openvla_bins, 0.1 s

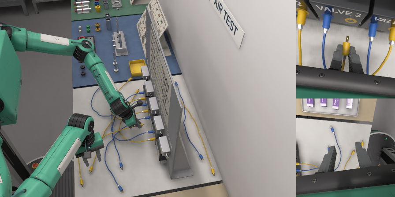R -221 249 1135, 8 76 65, -90 33 -28, 40. L -50 146 1570, 47 51 72, 19 75 -64, 13. Base. Camera 1355, 0 -65 -76

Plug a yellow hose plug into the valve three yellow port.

128 128 128 128 128 128 94 132 128 129 128 128 128 0 128 128 128
